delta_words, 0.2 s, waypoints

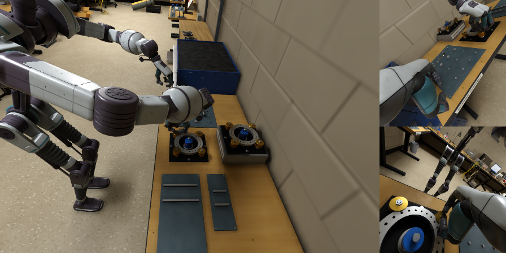R -10 703 739, 1 100 2, -98 1 18, 6, tips 24 39 133, 26 77 136, 9 54 93. L -116 649 1125, 0 100 0, -93 0 37, 9, tips 24 -37 133, 27 -79 135, 8 -54 93. Base. Camera 1554, 6 66 75, 100 -8 0

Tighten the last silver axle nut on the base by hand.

R left 2 down 1 near 1 tipnear 2 ccw 25t500500500i500500500m500500500 L left 1 tipaway 0 close 1t500501500i500500500m500500500
